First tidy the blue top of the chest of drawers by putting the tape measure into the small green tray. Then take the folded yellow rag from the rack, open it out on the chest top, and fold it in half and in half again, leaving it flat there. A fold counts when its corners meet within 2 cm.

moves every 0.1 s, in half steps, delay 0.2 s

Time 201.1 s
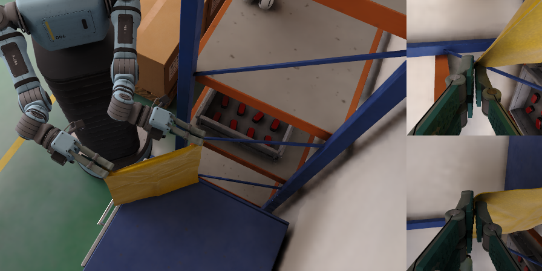C566 R454744328587516454486599508002e387776394 L517742353594523474478597506001e458761417

R519484497500506500500 L523484500501506498500
R523498490500510500500 L529498491500512500500
R529510479500516500500 L534510482500516500500
R532526465498520499500 L537528469501522498500
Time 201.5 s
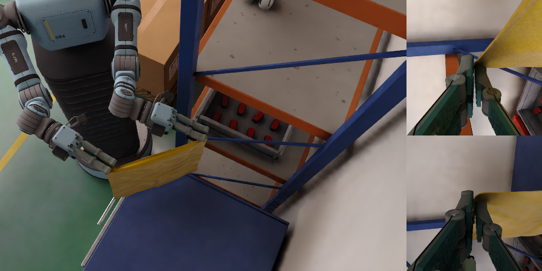C566 R457738328586516452487599508002e390771394 L520737353594521472480598506001e461760418

R531542454498524499500 L538544459501526498500
R526554449500524500500 L533556453500528500500
R522560448500524500500 L528560452500528500500
R517560451500522500500 L523562454500528500500
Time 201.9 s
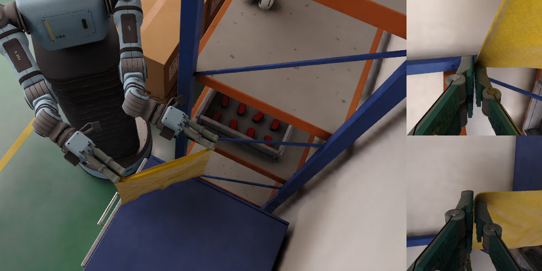C566 R464744321580515441488599510002e394770397 L527743346588521458481598510001e467765419

R513562454498520499500 L520562458498526499500
R509564459498518499500 L516564463498524499500
R507564465499516502500 L515564469500522500500
R504566476501514502500 L512566478501518502500
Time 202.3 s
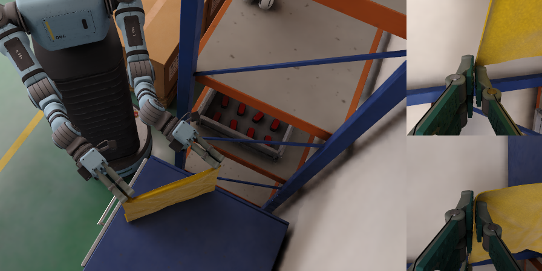C566 R468756310571514431490599511002e396768398 L531755336579521443483598512001e472771421

R500568485503512503500 L508568488503516503500
R496572493501510502500 L504572493503512503500
R495572497499508502500 L503570497505508503500
R493570502501508502500 L500568500505502505500
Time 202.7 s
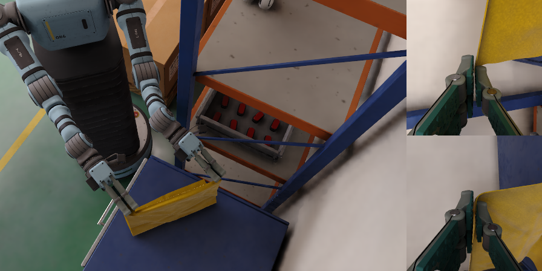C566 R469769306565516426490599512002e397766398 L533768332572523434484597516001e475778424

R494568507503504505500 L498564506506500508500
R493560511509498511500 L496560514506496508500
R494556515515492514500 L494556523508492508500
R489554524517486515500 L490552530508486508500
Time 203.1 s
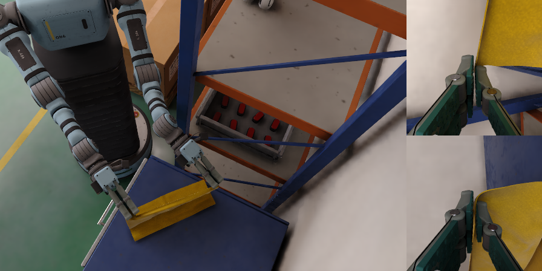C566 R469783307562518424488598514002e397772400 L532781332569528433480596519001e474783426

R488548530514480510500 L489546532508484508500
R485544531511478507500 L490542530508484508500
R486540529507478506500 L490538528506484508500
R488536530504478507500 L490534528506484508500
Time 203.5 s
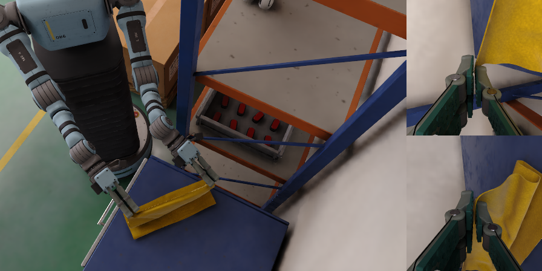C566 R467793312568531434478595522002e394780401 L530791338573535441473594522001e471788427

R490532528504478507500 L491532527506484508500
R492524521505482505500 L492524521504486507500
R494518515505488503500 L496516515503490505500
R494510509 L497508510503494503500
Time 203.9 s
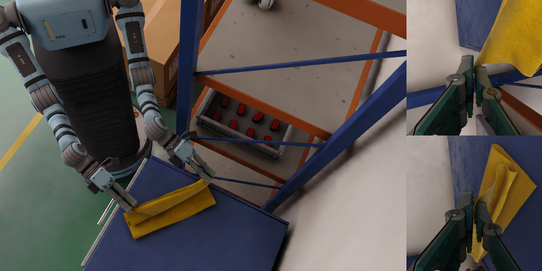C566 R465799317575536444471593521002e392784401 L528796342576540448467592522001e469790428

hold
hold
hold
hold
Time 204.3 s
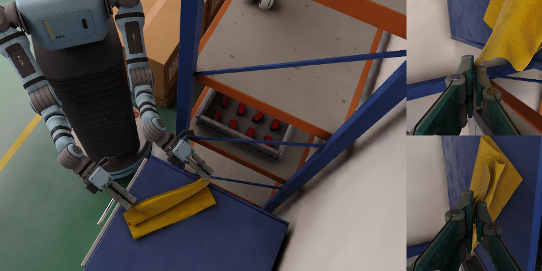C566 R464801319577538449469593522002e391786401 L528799344577543453463590522001e468790428

R499482498499500498500 L500482500499500498500
R499460498495500495500 L501462498495500495500
R499432496492502492500 L501434498494500490500
R499412496491504487500 L501414498493502486500
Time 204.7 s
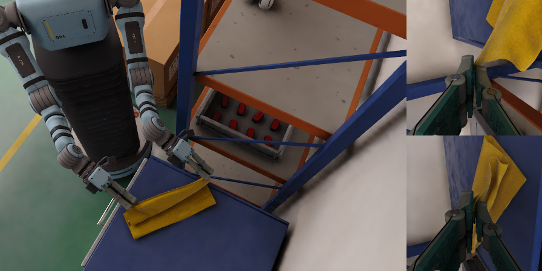C566 R464797319578536448471593521002e391785401 L528795344578541452465591521001e468789427

R499398498490504485500 L501400498492502485500
R498396499490506485500 L502398501490502485500
R498392499491504487500 L502394501491500487500
R498390499492502490500 L500394500492498490500
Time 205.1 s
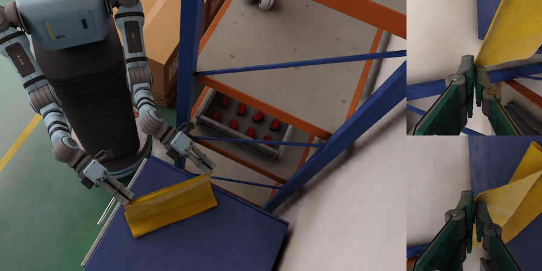C566 R464778318579525444480597515002e392783400 L528776343580531449474595516001e468785425

R496390499494500492500 L498392499494496490500
R496392501496500493500 L498390501494494490500
R495402503495498495500 L497400503496494493500
R495414505495496495500 L496414507497492495500
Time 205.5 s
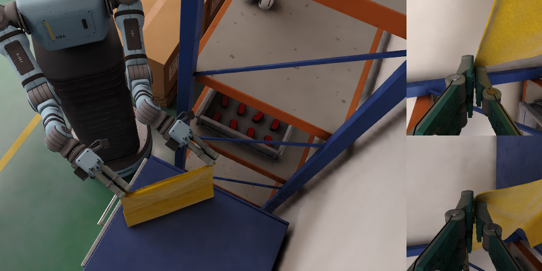C566 R464756318580518443486598511002e393775397 L527754343583524449480597512001e468774421

R492432512497494497500 L494432513499488498500
R490444520498492499500 L493446519499484498500
R488464530500488500500 L488466528500482500500
R486484538502486501500 L486484536500480500500
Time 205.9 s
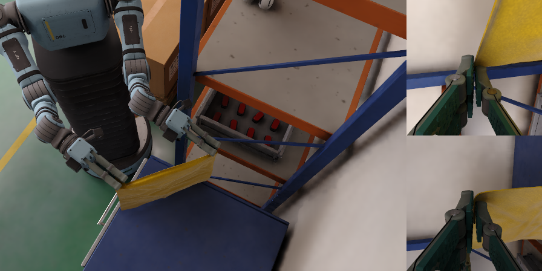C566 R463741321582515445487599509002e392767395 L526739346587521456481598509001e466763419

R484498543502486501500 L485494541500476500500
R484502545500488500500 L484500543502474501500
R486506536500490500500 L488504536502478499500
R494508523 L494510523501486498500
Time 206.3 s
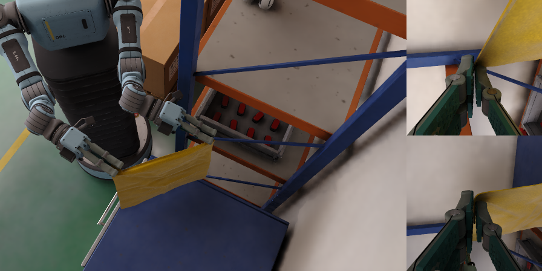C566 R460739329587516452487599508002e391771395 L523737353593522469480598507001e462762418

R498518506 L500520508
R502528494500502500500 L505528495499500502500
R505534483500508500500 L510532484499508502500
R510534472500514500500 L513536475500514500500
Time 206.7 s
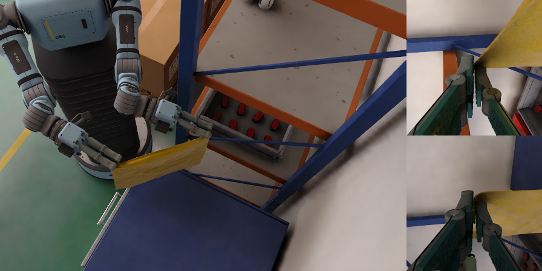C566 R459741332588516455486599508002e390774396 L522739356594521474480598506001e461764418

R516538457500520500500 L519538462501522498500
R519540445500524500500 L522538450501528498500
R519540437498526499500 L526540443500532500500
R519540437498528499500 L527542439498532499500
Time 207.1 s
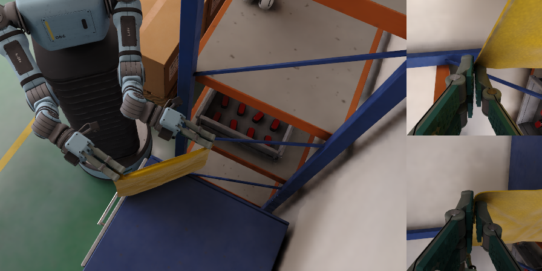C566 R462748325583515446488599509002e392776397 L524746350591521463481598508001e463769419

R520542435498528499500 L527542439498534499500
R519544439500526500500 L524542442498534499500
R513548452499522502500 L518546455499530502500
R506552471501518504500 L514552473501524502500
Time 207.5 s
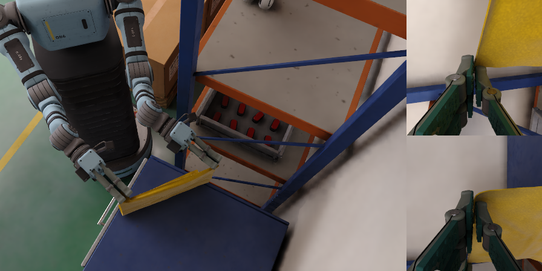C566 R467757310571514431491599511002e395768397 L530756336579521442484598512001e471771421

R502562486503512505500 L508562486503516503500
R499572496505508503500 L503570495503512503500
R496582499503508503500 L502578499505508505500
R496584499499508502500 L502582499505506505500
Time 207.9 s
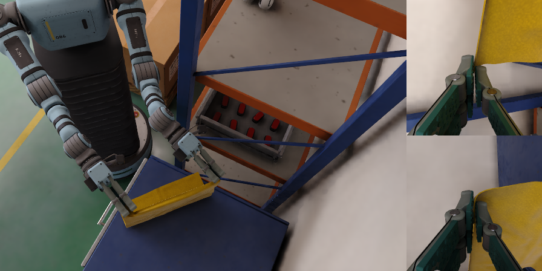C566 R468769306565517426489599513002e397766398 L532768332571523434483597516001e474776423

R495580503499508502500 L502578501505502505500
R494574507503506505500 L501572504505500505500
R494566513508498508500 L498564514507494506500
R495562519513490514500 L493556525506486508500
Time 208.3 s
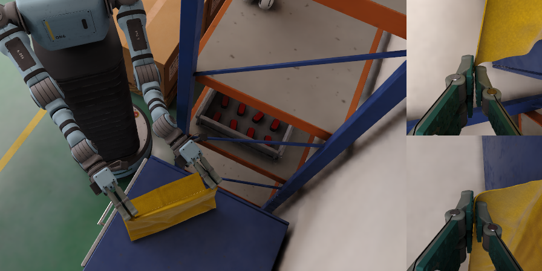C566 R468784306561518423489598514002e397772399 L532783331568528433480596520001e474782426

R490554528517482515500 L487552534506480508500
R485550540517474513500 L485548541508476508500
R482544545512468508500 L484542543508476508500
R484542545507468506500 L484538543508476508500
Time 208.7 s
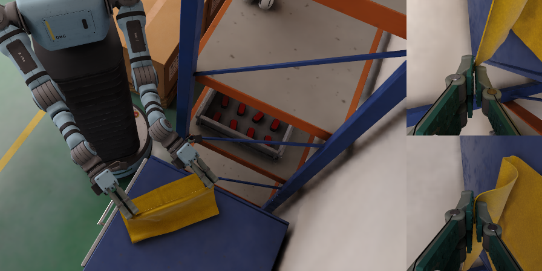C566 R466795312567531433478595522002e395780401 L530793337574535442472594521001e471787427

R486536544505470505500 L487534542506476508500
R487532542506472508500 L487530540506478508500
R489524534505478505500 L491522533507480506500
R491516525503484505500 L494514523507484506500
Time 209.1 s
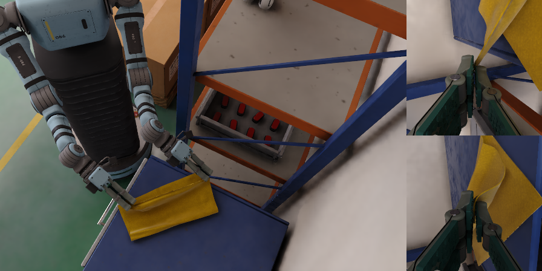C566 R463802321578537449469593520002e390789402 L526800346579541455464591520001e466791428

R496508515 L497508512
L498504506
R499504502502500501500
hold
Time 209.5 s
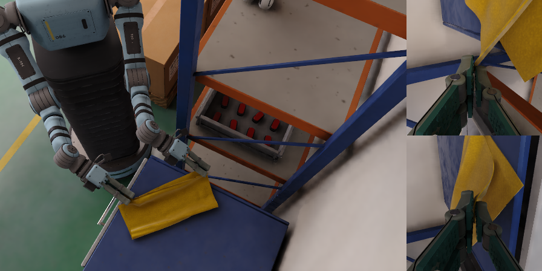C566 R462804324580539455466592519002e388791403 L525802348581545462460590520001e465790427

hold
R496502501 L499502502502498501500
R495504503500498500500 L495506503
R492508506 L493512504501498502500
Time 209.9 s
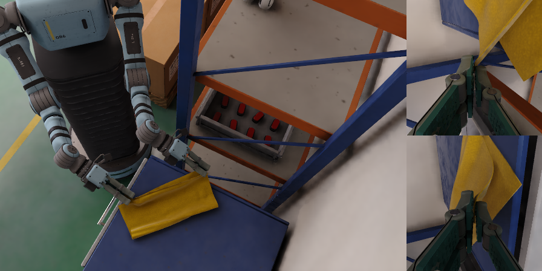C566 R462805324580539455466592520002e388791403 L525802349581545463460589520001e465790427

R490512508501496502500 L490514506501496504500
R488512507 L488514507501496504500
R488510505 L488514507501498504500
R489506501499498502500 L490514508500498506500
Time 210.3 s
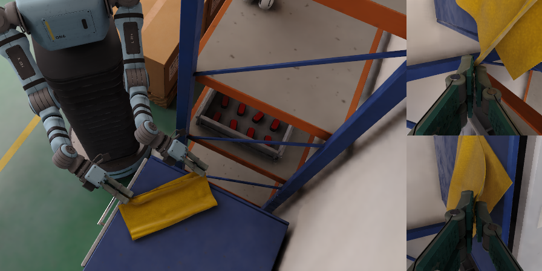C566 R460807325581540457465592520002e387793403 L523805350581547465457588520001e464791427

R492504500 L490510506500498506500
R492502498500498500500 L491508504501498504500
R493504496 L493508504
R493502494 L493506504
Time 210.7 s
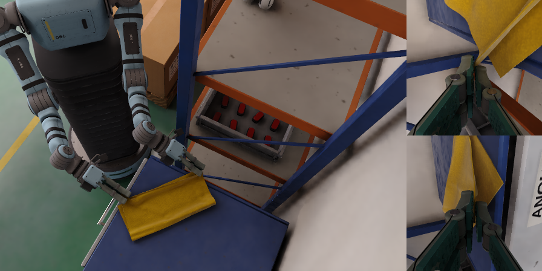C566 R459808325581540458464591519002e386794403 L521807351579550465454586520001e463792428

R492502492499500498500 L491506504499498502500
R492500490 L491506504
R492502490 L491506504502498501500
R495500486498502499500 L493504504502498501500
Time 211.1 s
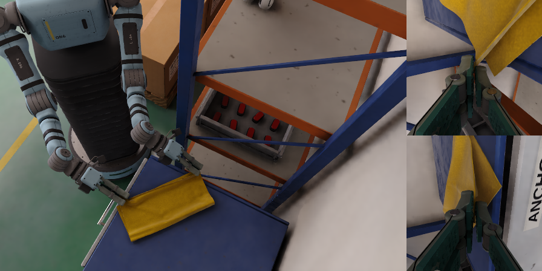C566 R457808324582539458466592518002e384793402 L519809351579551466453586520001e461793428

R496500484 L493504502
R495500486498502499500 L496502501
R496500491 L498500501500498500500
L499500502
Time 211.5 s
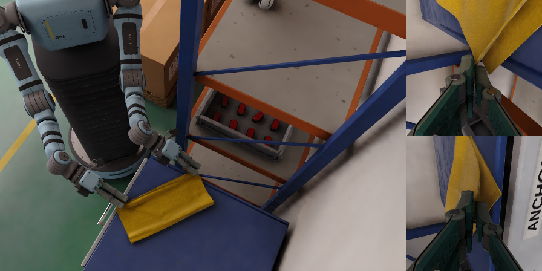C566 R457809321582538458466593518002e384791400 L518809352579552467452586520001e460793428

R499498498
hold
hold
R498502499
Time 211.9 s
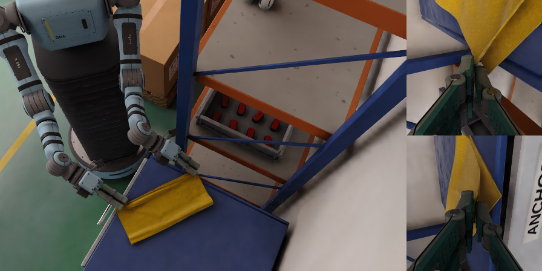C566 R457809320582538457467593518002e384790399 L517810352579552467452586520001e460793428

R498504499
R498506499 L502500501500498500500
R498506499
R498506499 L502500501500498500500
R498504499 L501500502500498500500
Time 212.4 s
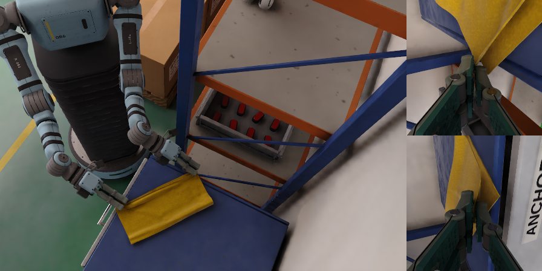C566 R457810320582538457467593518002e384790400 L517810352579552468452586519001e460793428

L501500502500496500500
R500500500 L504500501500496500500
R502500501500500500500 L506500502500494500500
R505500503 L509498505500492500500
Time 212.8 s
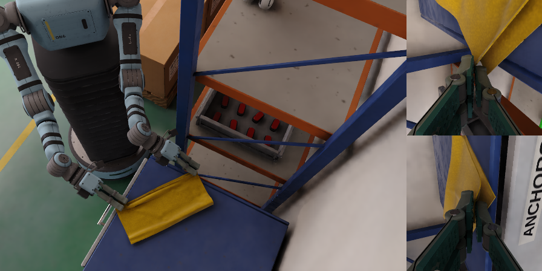C566 R457810320582538457467593517002e384790400 L517810352580552469452586518001e460792428

R511500507 L513498506500492500500
R514500508 L519500507500492500500
R518500509 L522500510500490500500
R520500512 L524500513500490500500
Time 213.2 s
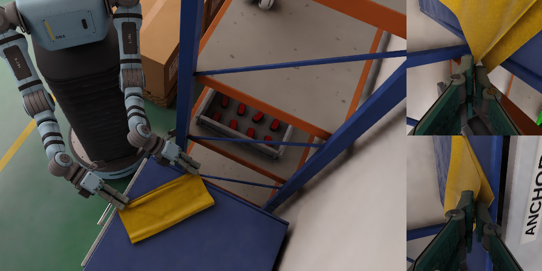C566 R458810321582538457467593517002e385790400 L519810352581552473451585516001e461790426

R518500509500500500500 L520500510500492500500
R512500508 L516500509501494498500
R507500504 L511498505
L505500503500498500500
